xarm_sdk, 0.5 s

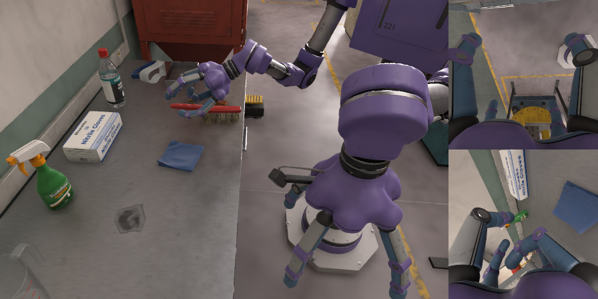R 681 -413 195, 76 -43 -49, 24 88 -40, 55, tips 0 -37 179, -26 0 113, 0 37 179, -60 0 179. L 788 200 252, -2 8 -100, -13 -99 -8, 195, tips 0 110 179, 110 0 179, 0 -110 179, -110 0 179. Camera 1112 256 702, -51 -54 -67, -73 68 1
right.set_servo_cartesian([680.8, -413.0, 195.0, -140.2, 50.9, -162.5])
right.set_gripper_position(238)
right.move_thumb(0.0, -37.4, 179.0)
right.move_index(-25.8, 0.0, 113.4)
right.move_middle(-0.1, 37.0, 178.9)
right.move_ring(-59.6, 0.0, 178.6)
left.set_servo_cartesian([787.6, 199.6, 252.0, -175.7, 1.6, -7.2])
left.set_gripper_position(850)
left.move_thumb(0.0, 109.8, 178.8)
left.move_index(109.9, 0.0, 178.8)
left.move_middle(0.0, -109.9, 178.8)
left.move_ring(-109.9, 0.0, 178.8)

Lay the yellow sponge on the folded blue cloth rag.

right.set_servo_cartesian([592.1, -414.7, 188.4, -149.8, 67.6, -181.5])
right.set_gripper_position(240)
right.move_thumb(0.0, -37.7, 179.0)
right.move_index(-25.9, 0.0, 113.7)
right.move_middle(-0.1, 37.1, 178.9)
right.move_ring(-59.3, 0.0, 178.6)
left.set_servo_cartesian([787.5, 199.3, 252.3, -175.6, 1.6, -7.2])
